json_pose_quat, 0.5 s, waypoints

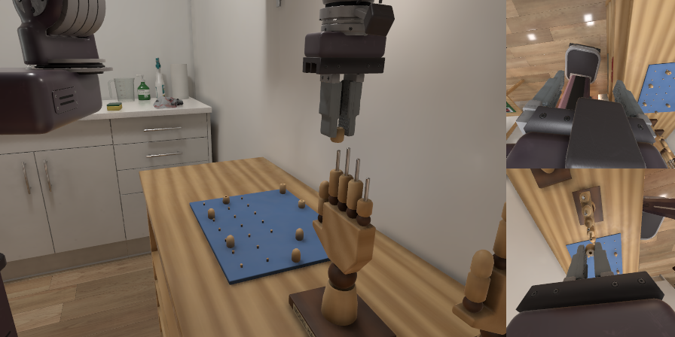R -95 -605 302, 1 0 -100, -24 97 0, 17. L 346 -48 276, 0 0 -100, 0 -100 0, 94. Base. Camera -555 -450 394, 95 -7 -31, -8 -100 0
{"right": {"position": [-0.095, -0.605, 0.302], "rotation": [0.007, -0.120, 0.993, 0.001], "gripper": 0.017}, "left": {"position": [0.346, -0.048, 0.276], "rotation": [0.000, 1.000, 0.000, 0.001], "gripper": 0.094}, "base": [0.000, 0.000, 0.000]}

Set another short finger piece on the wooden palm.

{"right": {"position": [-0.107, -0.606, 0.301], "rotation": [0.004, -0.120, 0.993, 0.002], "gripper": 0.000}}
